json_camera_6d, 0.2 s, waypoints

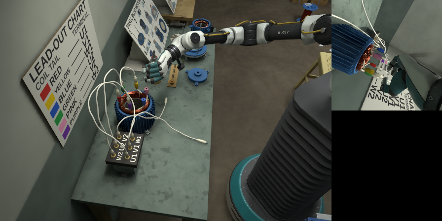R -96 -142 1016, -97 26 3, 17 73 -66, 13, tips 17 27 107, 17 67 108, 6 43 74, -10 40 66, -22 39 59. Base. Camera 911, 0 -64 -77
{"arm": {"position": [-0.096, -0.142, 1.016], "rotation": [0.194, 0.629, 0.753, 0.174, 0.734, -0.657], "gripper": 0.013, "thumb": [0.017, 0.027, 0.107], "index": [0.017, 0.067, 0.108], "middle": [0.006, 0.043, 0.074], "ring": [-0.010, 0.040, 0.066], "little": [-0.022, 0.039, 0.059]}, "base": [0.000, 0.000, 0.000]}

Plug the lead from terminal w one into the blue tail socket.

{"arm": {"position": [-0.089, -0.152, 1.006], "rotation": [0.193, 0.628, 0.754, 0.175, 0.734, -0.656], "gripper": 0.014, "thumb": [0.017, 0.027, 0.107], "index": [0.017, 0.067, 0.107], "middle": [0.006, 0.043, 0.074], "ring": [-0.010, 0.040, 0.066], "little": [-0.021, 0.039, 0.059]}, "base": [0.000, 0.000, 0.000]}
